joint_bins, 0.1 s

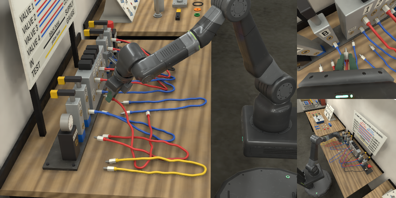R joints -31 37 73 -30 57 71, 664 190 126, 45 -22 -86, -44 -90 0, 14. Torso joints 324. Base. Camera 302 1563 1025, 13 -83 -54, -99 -13 -5

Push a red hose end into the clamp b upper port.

131 127 126 139 124 102 0 128 128 128 128
